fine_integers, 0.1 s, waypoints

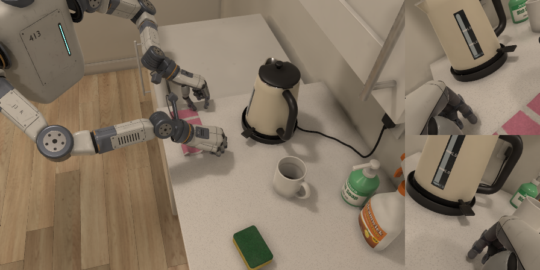R 553 128 929, 10 30 -95, 84 48 24, 10, tips 15 29 125, 15 65 126, 7 44 74, -10 40 66, -21 39 59. L 421 247 930, 34 -8 -94, -81 -53 -25, 12, tips 15 -27 124, 15 -65 125, 6 -44 74, -10 -40 66, -22 -39 59. Camera 869 -461 1782, -34 55 -77, 85 53 0
55343,12755,92938,-14939,-26538,-4873,1015,1493,2934,12454,1491,6525,12578,661,4372,7432,-995,4026,6571,-2146,3904,5909,42078,24696,93003,-26106,14783,-5241,1218,1473,-2717,12432,1529,-6489,12528,637,-4380,7426,-971,-4021,6592,-2153,-3880,5936

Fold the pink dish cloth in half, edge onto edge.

55338,12742,93413,-14972,-26533,-4906,1786,1394,2027,12556,1475,6504,12575,656,4370,7438,-1004,4079,6519,-2142,3949,5869,42078,24717,93998,-26088,14879,-5230,1804,1222,-2091,12513,1519,-6480,12544,632,-4370,7425,-976,-4021,6604,-2122,-3900,5894
